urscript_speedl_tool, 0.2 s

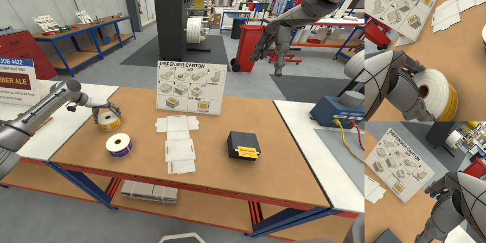R 251 155 417, 0 100 0, -9 0 100, 104, tips 9 -10 133, 25 112 135, 7 113 135, -11 113 131. L -420 516 561, 0 100 0, -84 0 -54, 104, tips 9 11 133, 26 -112 135, 6 -110 136, -11 -108 131. Base. Camera 1427, 0 69 72, 100 0 0

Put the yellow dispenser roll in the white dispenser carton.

speedl(in_tool([0.000, 0.000, 0.000, 0.00, 0.00, 0.00]), a=5) # right
rq_move(0) # right
set_thumb([0.000, 0.000, 0.000]) # right
set_index([0.000, 0.000, 0.000]) # right
set_middle([0.000, 0.000, 0.000]) # right
set_ring([0.000, 0.000, 0.000]) # right
speedl(in_tool([0.000, -0.011, -0.044, 0.00, 0.00, 0.00]), a=5) # left
rq_move(32) # left
set_thumb([0.000, 0.000, 0.000]) # left
set_index([0.000, 0.000, 0.000]) # left
set_middle([-0.001, 0.006, -0.002]) # left
set_ring([0.000, 0.011, 0.002]) # left
set_base([0.000, 0.000, 0.00])
